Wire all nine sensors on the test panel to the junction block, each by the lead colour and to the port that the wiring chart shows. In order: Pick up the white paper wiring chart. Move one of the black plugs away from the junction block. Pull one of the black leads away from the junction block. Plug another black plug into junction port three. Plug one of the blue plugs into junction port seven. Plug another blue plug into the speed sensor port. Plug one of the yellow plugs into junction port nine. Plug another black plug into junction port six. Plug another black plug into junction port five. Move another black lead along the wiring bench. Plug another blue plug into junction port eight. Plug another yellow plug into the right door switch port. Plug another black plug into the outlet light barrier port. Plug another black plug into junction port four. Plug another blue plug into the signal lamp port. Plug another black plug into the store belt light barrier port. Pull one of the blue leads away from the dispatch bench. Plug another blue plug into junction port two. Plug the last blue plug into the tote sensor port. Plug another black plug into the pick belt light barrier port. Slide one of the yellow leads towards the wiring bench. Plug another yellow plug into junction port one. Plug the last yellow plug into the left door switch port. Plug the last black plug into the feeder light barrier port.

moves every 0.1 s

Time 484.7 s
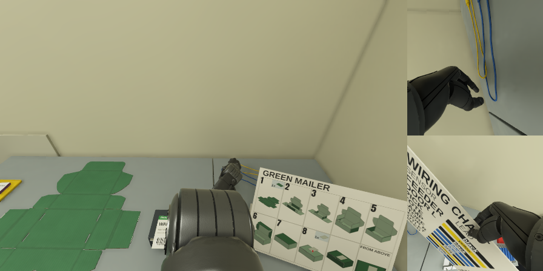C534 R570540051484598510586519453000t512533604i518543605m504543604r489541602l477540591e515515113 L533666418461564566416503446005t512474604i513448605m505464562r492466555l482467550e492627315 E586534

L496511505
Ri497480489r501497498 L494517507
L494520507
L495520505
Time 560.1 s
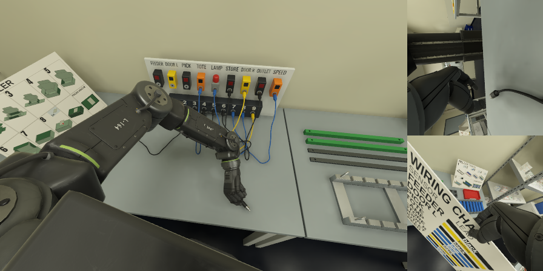C554 R690533223484598489578519559000t512533604i517544605m503543604r489540602l477541591e610508197 L533658296563567460551504586013t512479604i513442605m505464562r491466555l482467550e466577326 E520554

L498499500
hold
hold
L502507498e501510495
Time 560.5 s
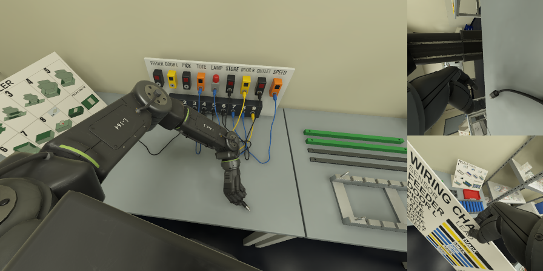C554 R690533223484598489578519559000t512533604i517544605m503543604r489540602l477541591e610508197 L533658296563567460551503586013t512479604i513442605m505464562r491466555l482467550e466577326 E520554

L505514497500499500500e503520491
L506520496e504526488
L505521497e504526487
L502520498501499500500
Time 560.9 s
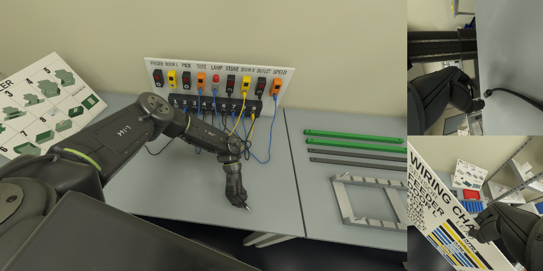C554 R690533223484598489578519559000t512533604i517544605m503543604r489540602l477541591e610508197 L535663296563567460551504586013t512479604i513442605m505464562r491466555l482467550e467584323 E520554

L500517499
L499511499
hold
hold
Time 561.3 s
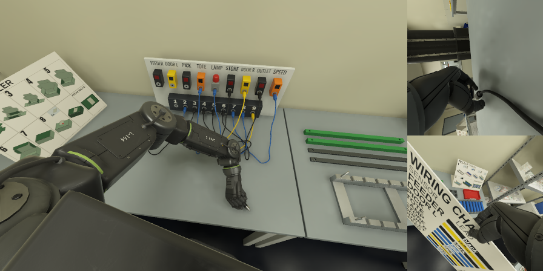C554 R690533223484598489578519559000t512533604i517544605m503543604r489540602l477541591e610508197 L535668295563567461550503587013t512479604i513442605m505464562r491466555l482467550e468588320 E520554

hold
hold
L499499499
L500499499
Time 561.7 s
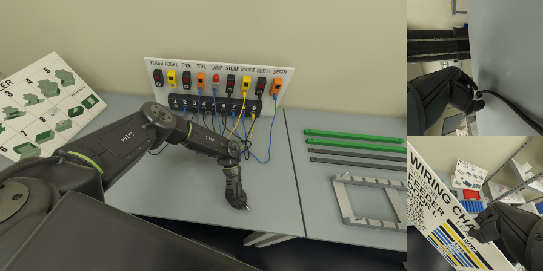C554 R690533223484598489578519559000t512533604i517544605m503543604r489540602l477541591e610508197 L535668295563567461550503587013t512479604i513442605m505464562r491466555l482467550e468588320 E520554

hold
Lt500499500i499501500
Lt500497501i499503501
hold
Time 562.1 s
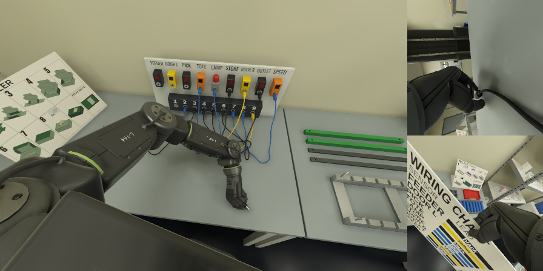C554 R690533223484598489578519559000t512533604i517544605m503543604r489540602l477541591e610508197 L536668295563567461550503587012t512479604i512443605m505464562r491466555l482467550e468588320 E520554

Lt500496500i500505500
Lt500495500i501507500
Lt500495500i501507500
Lt500495500i501507500
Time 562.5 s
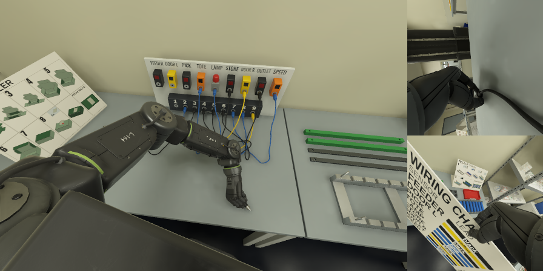C554 R690533223484598489578519559000t512533604i517544605m503543604r489540602l477541591e610508197 L536668295563567461550503587005t512474605i513449606m505464562r491466555l482467550e468588320 E520554

Lt501496499i501505498
Lt501491497i501510496m500500498r500500498l500500498
Lt501486495i502513494m500500497
Lr500500497
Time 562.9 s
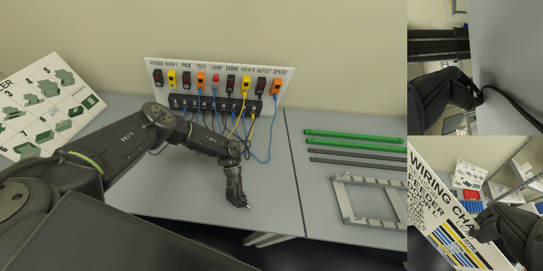C554 R690533223484598489578519559000t512533604i517544605m503543604r489540602l477541591e610508197 L536668295563567461550503587003t513473604i513451605m505464560r491467554l482467548e468588320 E520554

Lt501485495i502513495m500500497l501500498
Lr500500498
Lm500500497r500500498l501500498
hold
Lt501487496m500500497r500500498l500500498
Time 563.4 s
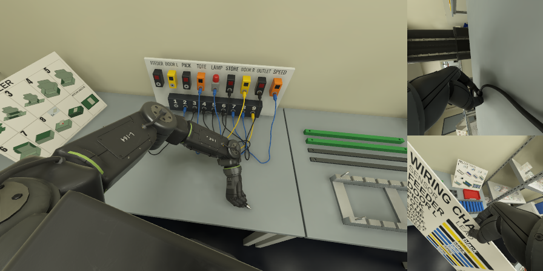C554 R690533223484598489578519559000t512533604i517544605m503543604r489540602l477541591e610508197 L536668295563567461550503587002t513472604i513451605m506463556r492467551l483467545e468588320 E520554

hold
L499494499m500500498r500500498l500500498
L498484499
L498475500
L498470500m500499499r500499499l500499499
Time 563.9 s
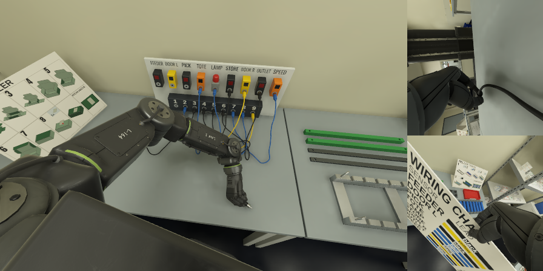C554 R690533223484598489578519559000t512533604i517544605m503543604r489540602l477541591e610508197 L536664295563567462550503587002t513472604i513451605m506463554r492467549l482467544e466585322 E520554

L499475500
L499484499
hold
Lr500499499l500499500
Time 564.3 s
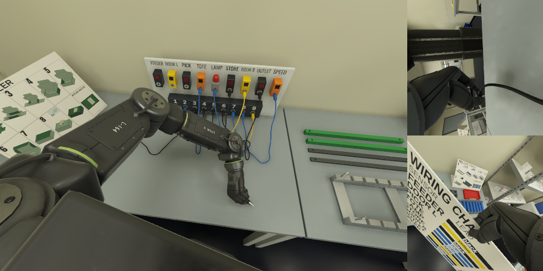C554 R690533223484598489578519559000t512533604i517544605m503543604r489540602l477541591e610508197 L536658295563567462550503587003t513472604i513451605m506462553r492466548l482466543e465581325 E520554

hold
Rr502493496
L498499500500499500500
L495495503500495500500
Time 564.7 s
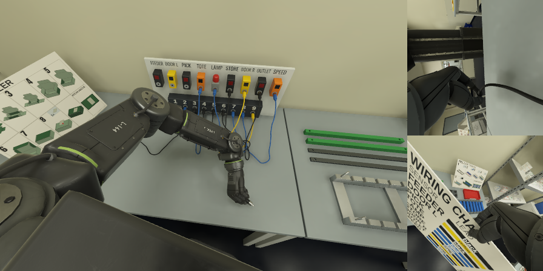C554 R690533223484598489578519559000t512533604i517544605m503543604r489540602l477541591e610508197 L536658295563567461550503587003t513472604i513451605m506462553r492465547l482465543e464581325 E520554

L490491507500489500500t502486495r499499499
L484485513500481500500
L479481518501474500500
L476479521501470500500
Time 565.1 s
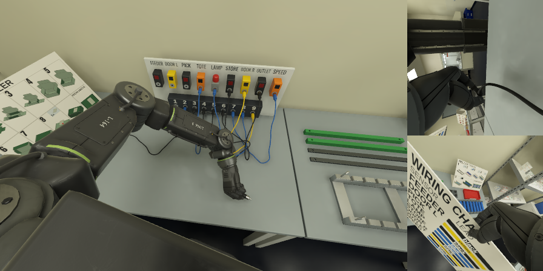C554 R690533223484598489578519559000t512533604i517544605m503543604r489539602l477541591e610508197 L533655299568568471536503593003t513472604i513451605m506462553r491464547l482465543e453577327 E520554

L476477522501468500500
L476477521501468500500
L476477522501468500500
L476477523500469499500
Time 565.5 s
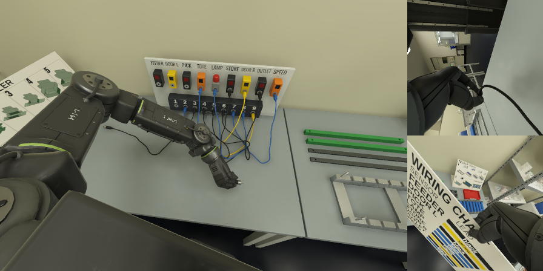C554 R690533223484598489578519559000t512533604i517544605m503543604r489540602l477541591e611508197 L525647308573568503495501600002t513472604i513451605m506462553r491464547l482465543e435571327 E520554

L475477525500469499500
L473477527501468499500
L471478529501468500500
L469478532501468500500
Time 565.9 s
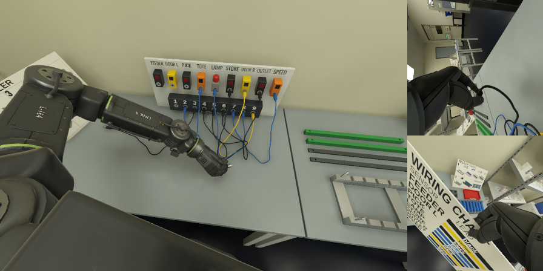C554 R690533223484598489578519559000t512533604i517544605m503543604r489540602l477541591e611508197 L516639318567568530459500591002t513472604i513451605m506462553r491464547l482465543e419564323 E520554

L468478535500468500500
L466478538500468500500
L464478541500468500500t500487496
L463478544500468500500
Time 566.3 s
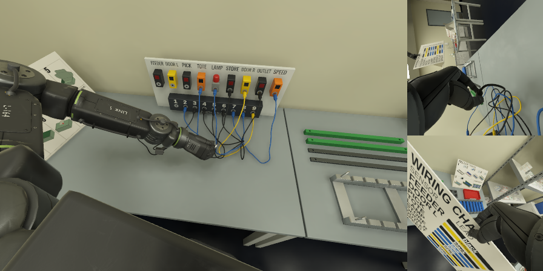C554 R690533223484598489578519559000t512533604i517544605m503543604r489540602l477541591e611508197 L505632332551568553428500569002t514472604i513451605m506462553r491464547l482465543e407557317 E520554

L462479545501469500500
L463480548501470500500
L464482551501473500500
L467485555500476500500
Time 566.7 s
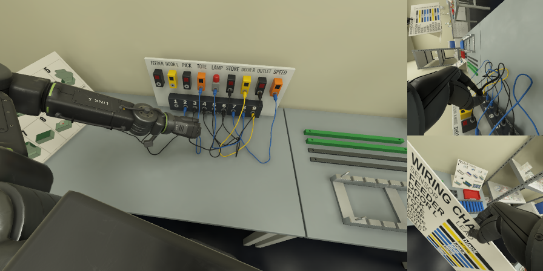C554 R690533223484598489578519559000t512533604i517544605m503543604r489540602l477541591e611508198 L494625347532568566410500543002t513472604i513451605m506462553r491464547l482465543e400551312 E520554

Rm501496497 L470488559500480500500
L474492562500484500500
L479495562501487500500
L485499557501491500500
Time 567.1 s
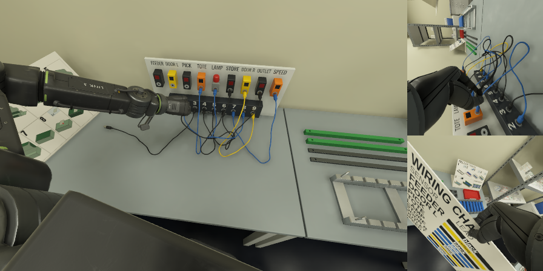C554 R690533223484598489578519559000t512533604i517544605m503543603r489539602l477541591e611508198 L484622367516569571402501522002t514472604i513451605m506462553r491464547l482465543e401549313 E520554

L489503551501494500500
L494508545501496500500
L497510541
L500511535
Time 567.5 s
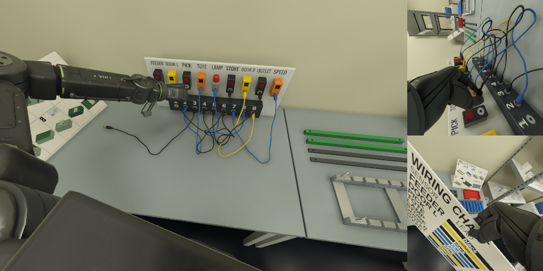C554 R690533223484598489578519559000t512533604i517544605m503543603r489539602l477541591e611508197 L481623385511568572401501514002t514472604i513451605m506462553r491464547l482465543e407552317 E520554

L501511529500499500500
L501508518
hold
hold
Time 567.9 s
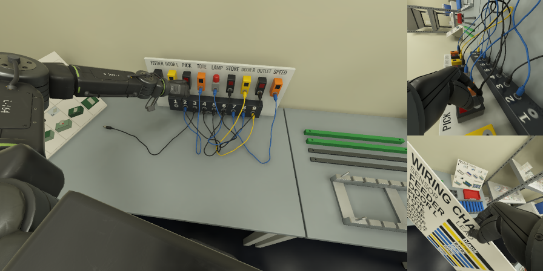C554 R690533223484598489578519559000t512533604i517544605m503543603r489539602l477541591e611508197 L481627394510568572401500513002t514472604i513451605m506462553r491464547l482465543e411556320 E520554

hold
hold
hold
hold
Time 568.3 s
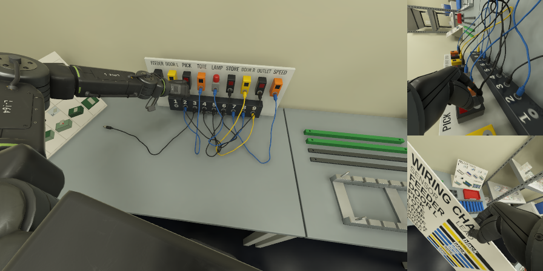C554 R690533223484598489578519559000t512533604i517544605m503543603r489539602l477541591e611508197 L481627394510568573401500513002t514472604i513451605m506462553r491464547l482465543e412556320 E520554

hold
L500499501500497500500
L501498502500495500500
L501498503501493500500t499487496
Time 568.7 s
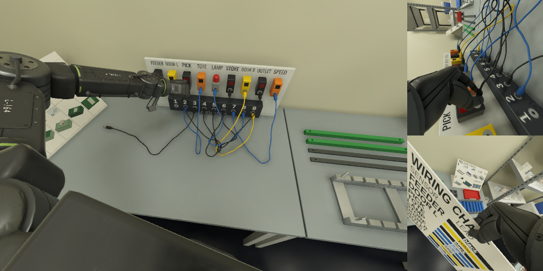C554 R690533223484598489578519559000t512533604i517544605m503543603r489539602l477541591e611508197 L481627395509568573401500511002t514472604i513451605m506462553r491464547l482465543e412556321 E520554

L501498503501493500500
L500499504
L500499505
L499499505
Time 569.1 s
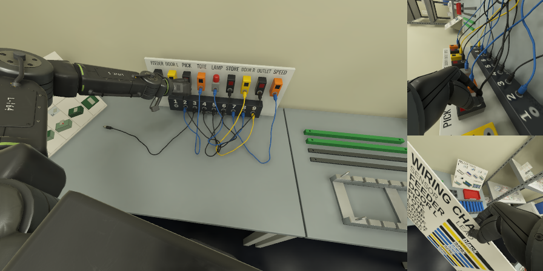C554 R690533223484598489578519559000t512533604i517544605m503543603r489539602l477541591e611508197 L482626396503568574400500504002t513472604i513451605m506462553r491464547l482465543e414555322 E520554

L499499505
L499500505
L499500504
L499500503
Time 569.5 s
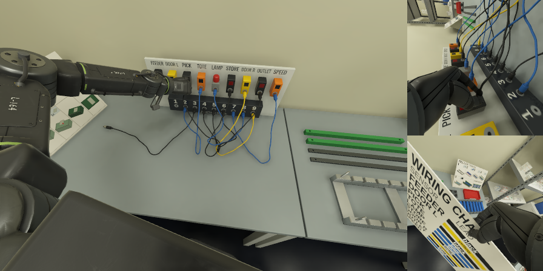C554 R690533223484598489578519559000t512533604i517544605m503543603r489539602l477541591e611508197 L482626398503568574400500504002t513472604i513451605m506462553r491464547l482465543e415555322 E520554

hold
Rm500497499
hold
hold
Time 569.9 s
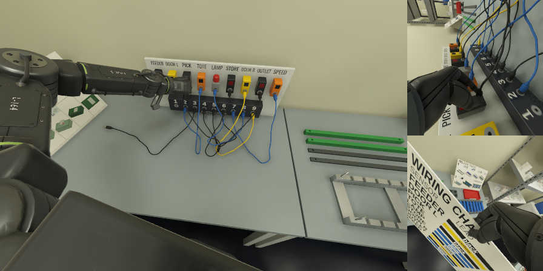C554 R690533223484598489578519559000t512533604i517544605m503543604r489539602l477541591e611508198 L482626399503568574400500504002t513472604i513451605m506462553r491464547l482465543e415556323 E520554

hold
hold
hold
Lt499484494i503517493
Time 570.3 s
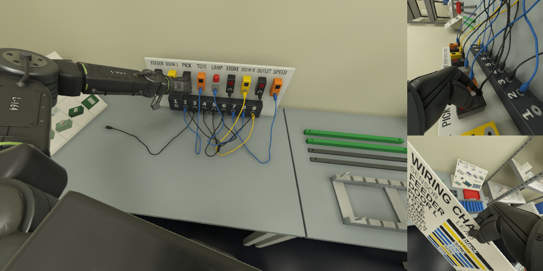C554 R690533223484598489578519559000t512533604i517544605m503543604r489539602l477541591e611508198 L482626399503568574400500504002t513472604i513451605m506462553r491464547l482465543e415556323 E520554

Lt501474488i505526487r500500501
L498500504t502469484i506531482
L498501507i507531482
L498501510r500499499
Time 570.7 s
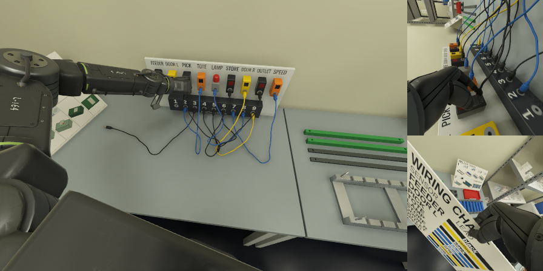C554 R690533223484598489578519559000t512533604i517544605m503543604r489539602l477541591e611508198 L482626399503568574400500504001t513471604i514451605m506462553r491464548l482465543e416556323 E520554

L498501511
L497501511500499500500
hold
hold
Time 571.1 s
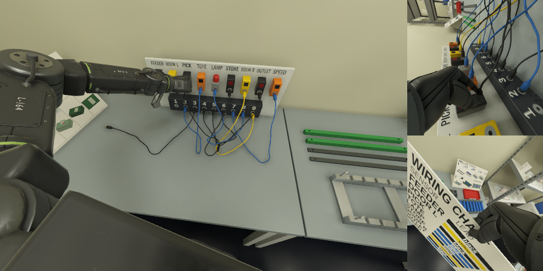C554 R690533223484598489578519559000t512533604i517544605m503543604r489539602l477541591e611508199 L482626402503568573400500504001t513470604i513451605m506462553r491464547l482465543e417557325 E520554

hold
L497501505
hold
L497501504
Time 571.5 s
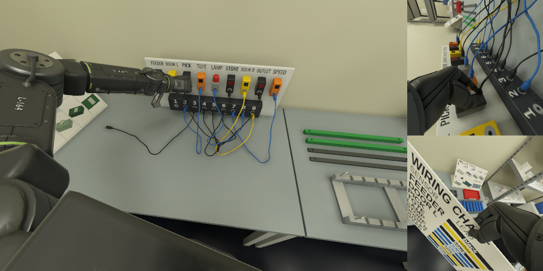C554 R690533223484598489578519559000t512533604i517544605m503543604r489539602l477541591e611508199 L482626402503568573400500504001t513470604i513451605m506462553r491464547l482465543e417557325 E520554

L498500501
L498500498
L499499496
L499499495
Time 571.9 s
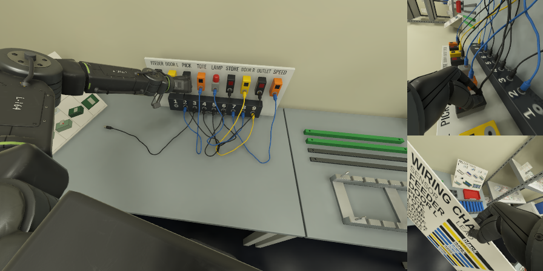C554 R690533223484598489578519559000t512533604i517544605m503543604r489539602l477541591e611508198 L482626401503568573400500504001t513470604i513451605m506462553r491464547l482465543e416556324 E520554

hold
hold
hold
hold
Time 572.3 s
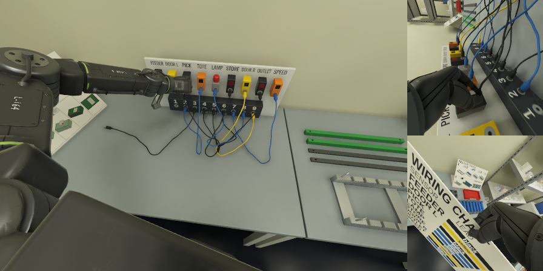C554 R690533222484598489578519559000t512533604i517544605m503543604r489539602l477541591e611508197 L482626400503568574400500504001t511470604i513451605m506462553r491464547l482465543e416555322 E520554

hold
L499499499t503477489i505525487
L499499501t501492497i502509497
L499499501t500501500i500499500
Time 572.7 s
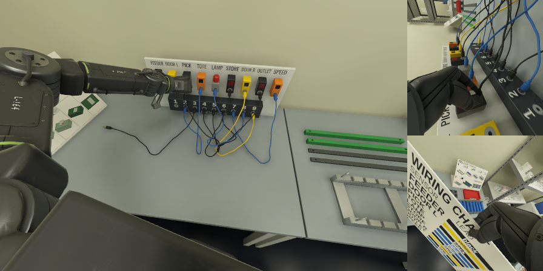C554 R690533222484598489578519559000t512533604i517544605m503543604r489539602l477541591e611508197 L483626400503568574400500504002t512471604i513451605m506462553r491464547l482465543e416555323 E520554

L499499501t500501500
Lt499501500i499498500
Lt499502500i499498500
Lt500505500i500495500m500500501r500501501l500500501
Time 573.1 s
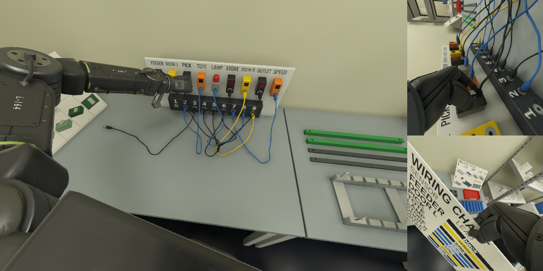C554 R690533223484598489578519559000t512533604i517544605m503543604r489539602l477541591e611508197 L483626401503568573400500504005t512473604i513448606m506462553r491464547l482465543e417556323 E520554

L498498499t501507500i500494500m500501504l500500502
L498492495t501505500m500501503r500502505l501502504
L496484490t501502500m500501506r500501503l500501503
L489480486m500500505r500502504l501502504
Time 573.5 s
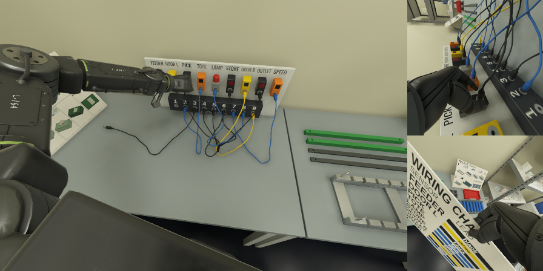C554 R690533223484598489578519559000t512533604i517544605m503543604r489539602l477541591e611508197 L483624399503568574400500504014t512479604i513442606m506464557r491466551l482466546e416553323 E520554

L480482485501499500500m500500505r500500504l500501503
L464490484502499500500m500500502r500500504l501501502
L449499484502498500500m499500502r500500502l500500502
L439504484502498500500r500500501
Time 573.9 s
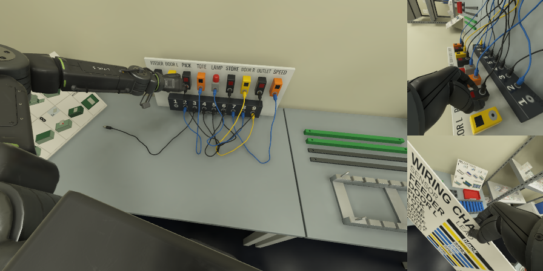C554 R690533223484598489578519559000t512533604i517544605m503543604r489539602l477541591e611508197 L472620394502566575400500502013t512479604i513442606m506464562r491466555l482467549e406550317 E520554

L435506484503498500500r500500501
L435507483503498500500
L435508483503498500500
L435507484503497500500
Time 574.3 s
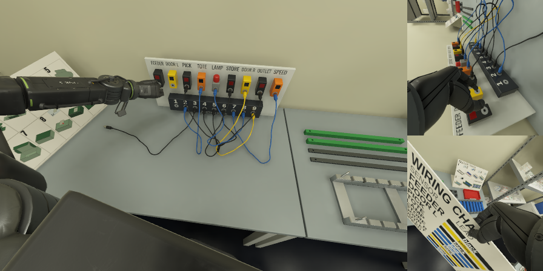C554 R690533223484598489578519559000t512533604i517544605m503543604r489539602l477541591e611508197 L451622389500564577400500500014t512479604i513442606m505464563r491466556l482467550e393555304 E520554

L434507484503497500500
L434506484503497500500
L434506484503498500500
L435506484503498500500
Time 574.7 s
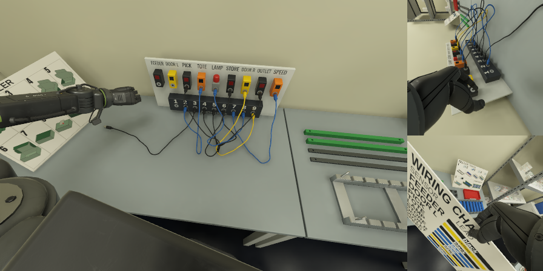C554 R690533223484598489578519559000t512533604i517544605m503543604r489539602l477541591e611508198 L429625384498561579400500497014t512479604i513442606m505464563r491466556l482467550e385557292 E520554

L435506484503497500500
L436506484503497501500
L438506484503497501500
L447506487
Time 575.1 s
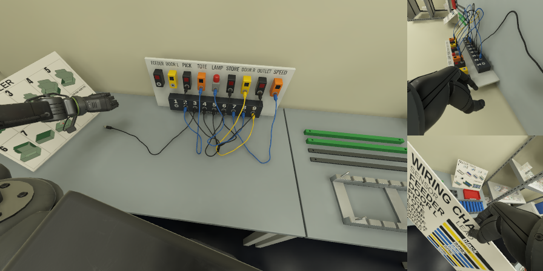C554 R690533223484598489578519559000t512533604i517544605m503543604r489539602l477541591e611508198 L408627379495559581400500494014t512479604i513442606m505464563r491466556l482467550e382554286 E520554

L460505490502499500500
L476503494
hold
L496500498
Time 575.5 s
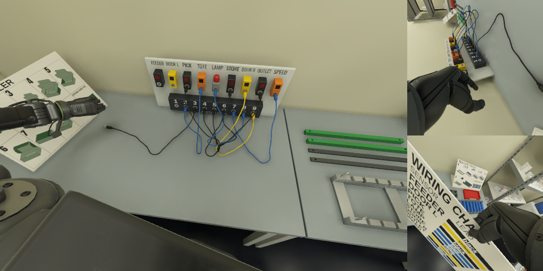C554 R690533223484598489578519559000t512533604i517544605m503543604r489539602l477541591e612508198 L397628377495557582400500493014t512479604i513442606m505464563r491466556l482467550e381554285 E520554

hold
hold
hold
hold
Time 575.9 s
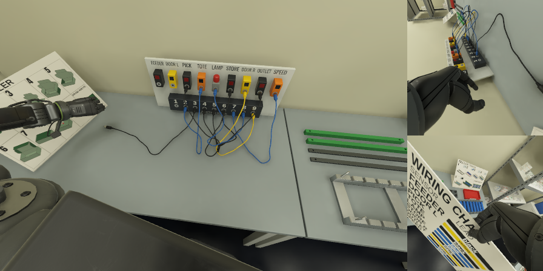C554 R690533223484598489578519559000t512533604i517544605m503543604r489539602l477541591e611508198 L397628377494557582400500493014t512479604i513442606m505464563r491466556l482467550e381554285 E520554

hold
hold
E507498
E528492
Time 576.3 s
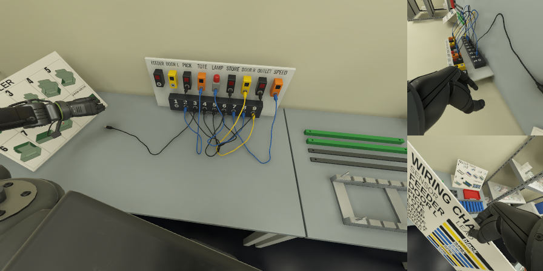C554 R690533223484598489578519559000t512533604i517544605m503543604r489539602l477541591e611508198 L397628377494557582400500493014t512479604i513442606m505464563r491466556l482467550e381554285 E520554

E560482
E595472
E622463
L499500499 E638459
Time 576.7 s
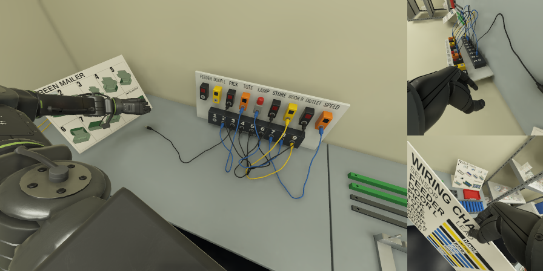C549 R677535160481598495593519531000t512533604i517544605m503543604r489539602l477541591e594510162 L450630401521557579403500526014t512479604i513442606m505464563r491466556l482467550e405556319 E539549

E639458
E626462
E600470
E564481
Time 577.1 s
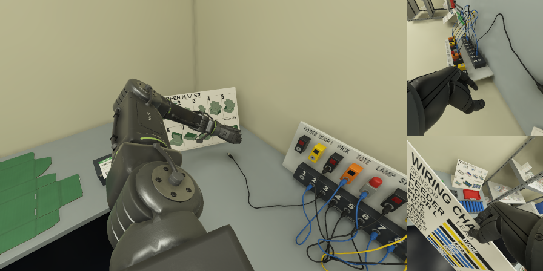C539 R614538076481598505595519477000t512533604i517544605m503543604r489539602l477541591e544513121 L547633400560557556431500573014t512479604i513442606m505464563r491466556l482467550e465559354 E571539

hold
hold
hold
hold
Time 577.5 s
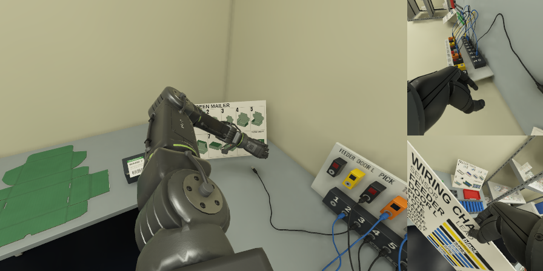C537 R596539064482598507592519467000t512533604i517544605m503543604r489539602l477541591e532514117 L565634394566557549440500580014t512479604i513442606m505464563r491466556l482467550e479560357 E577537

hold
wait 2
L500499499
L503499498500499500500
L508500496
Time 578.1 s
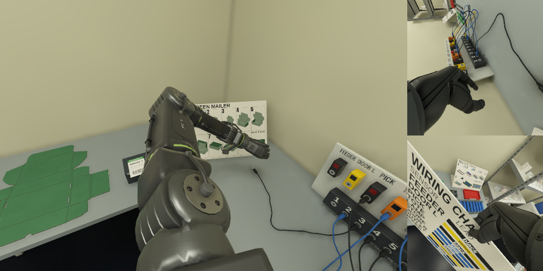C537 R595539064482598507592519467000t512533604i517544605m503543604r489539602l477541591e532514116 L567634393565557549440500580014t512479604i513442606m505464563r491466556l482467550e480560357 E577537

L515500494
L522501490500499500500
L527502486500498500500
L531503482499497500500
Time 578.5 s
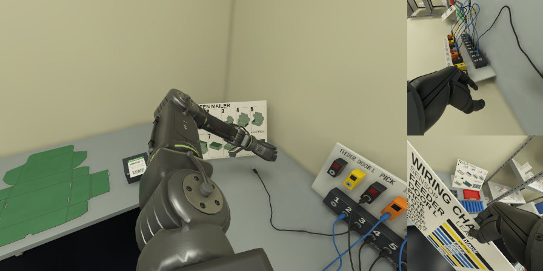C537 R595539064482598507592519467000t512533604i517544605m503543604r489539602l477541591e532514116 L574634390564558551438500579014t512479604i513442606m505464563r491466556l482467550e482561357 E577537

L533505479498495500500
L533506477496494500500e516512500
L531508474495493500500e514516499
L527509475494491500500e507526497
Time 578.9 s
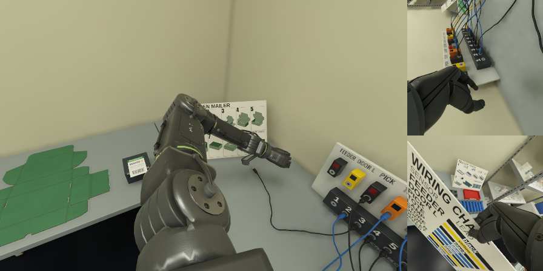C537 R595539064482598507592519467000t512533604i517544605m503543604r489539602l477541591e532514117 L586637382561560552433503574014t512479604i513442606m505464563r491466556l482467550e487565358 E577537

Re499498500 L521510477493488500500e501530495
L514511482492485500500
L505510489491483501500
L496509496492481501500
